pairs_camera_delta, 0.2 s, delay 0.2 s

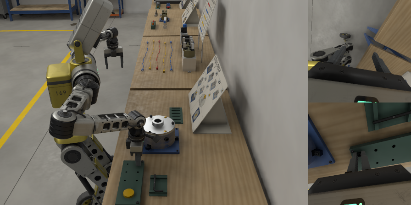R -66 251 1351, 2 87 48, -5 48 -87, 11. L -243 -224 1958, 2 87 49, 98 -10 14, 80. Base. Camera 912, -2 -87 -48

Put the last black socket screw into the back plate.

R: position x=+1 y=-28 z=-10 rotation rx=+0.0 ry=+0.0 rz=-0.1 grip=-11 | base forward=+0 left=+0 turn_left=+0.0
